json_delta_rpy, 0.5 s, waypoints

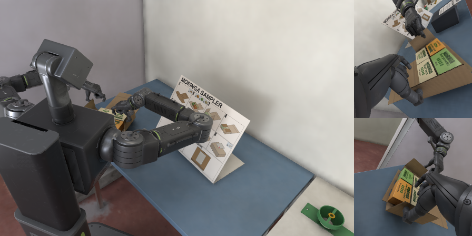R 426 37 882, 2 17 -99, 14 98 17, 39, tips 13 4 95, 12 74 95, 5 37 63, -8 34 56, -18 33 50. L 495 212 882, 4 -17 -98, -25 95 -17, 39, tips 13 -4 95, 13 -74 96, 5 -37 62, -8 -33 56, -17 -33 50. Base. Camera -468 -543 1709, 75 25 -62, 35 -94 4

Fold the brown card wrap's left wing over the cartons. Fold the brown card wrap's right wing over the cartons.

{"right": {"position": {"x": -1.7, "y": 67.8, "z": -5.6}, "rotation": {"roll": 4.7, "pitch": -0.8, "yaw": 0.0}, "grip": 0.58, "thumb": {"thumb_x": -0.6, "thumb_y": -5.4, "thumb_z": 7.1}, "index": {"index_x": 0.1, "index_y": 6.3, "index_z": 7.8}, "middle": {"middle_x": 0.0, "middle_y": 0.1, "middle_z": 0.4}, "ring": {"ring_x": -0.3, "ring_y": 0.0, "ring_z": -0.5}, "little": {"little_x": 0.7, "little_y": -0.8, "little_z": -0.6}}, "left": {"position": {"x": 1.9, "y": -67.6, "z": -5.8}, "rotation": {"roll": -4.6, "pitch": -1.1, "yaw": -2.4}, "grip": 0.59, "thumb": {"thumb_x": -0.6, "thumb_y": 5.8, "thumb_z": 7.7}, "index": {"index_x": -0.1, "index_y": -6.3, "index_z": 7.7}, "middle": {"middle_x": 0.0, "middle_y": 0.0, "middle_z": 0.5}, "ring": {"ring_x": -0.3, "ring_y": -0.4, "ring_z": 0.3}, "little": {"little_x": 0.2, "little_y": 0.0, "little_z": 0.1}}, "base": {"forward": 0.7, "left": 0.1, "turn_left": -0.1}}
